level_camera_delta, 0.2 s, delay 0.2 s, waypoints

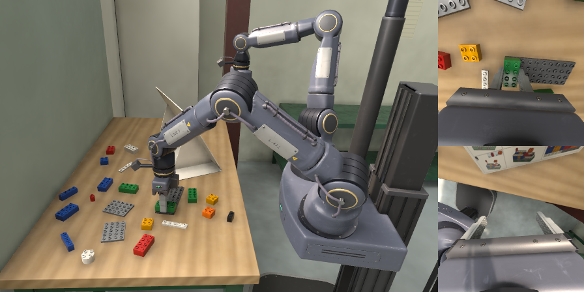R 99 363 1238, 0 100 0, -35 -1 94, 110. L -150 612 815, 0 100 0, 11 0 99, 30. Base. Camera 1439, 2 43 90, 100 -4 0

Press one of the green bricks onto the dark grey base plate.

R500500500 L500510500500499499470
